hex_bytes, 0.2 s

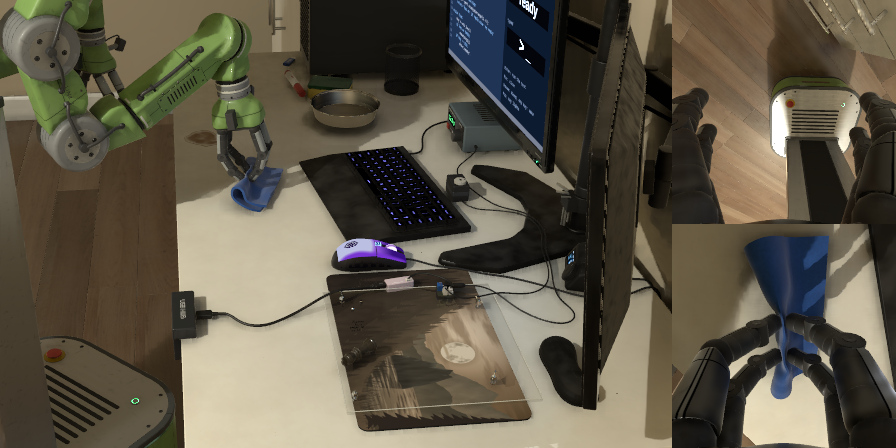R -144 821 1622, 15 99 -3, 97 -15 -16, 2, tips 18 -9 148, 18 9 148, -18 9 148, -18 -9 148. L -492 846 1948, 0 100 0, 81 0 -59, 126, tips 18 74 147, 18 -74 147, -18 -74 147, -18 74 147. Camera 1605, 1 50 87, 100 -2 0

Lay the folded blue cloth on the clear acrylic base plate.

8018757698288087E3FFF800800800800800800800800800800800800800800800800800800000800800800800800800800800800800800800
